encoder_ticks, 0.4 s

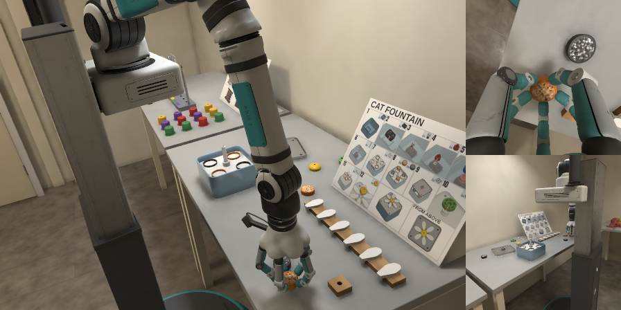R joints 72 69 99 0 12 -40, 203 -445 48, 0 0 -100, 84 -54 0, 39, tips 0 -27 146, 26 -8 146, 16 22 146, -16 23 146, -26 -8 146. Torso joints 930. Base. Camera -122 -983 686, 36 82 -45, 87 -46 -14
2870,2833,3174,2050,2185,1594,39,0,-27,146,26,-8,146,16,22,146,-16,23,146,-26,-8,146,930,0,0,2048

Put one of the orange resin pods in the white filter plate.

2867,2821,3188,2050,2184,1597,24,0,-19,143,13,-4,141,9,12,141,-9,13,141,-14,-5,141,931,0,0,2048
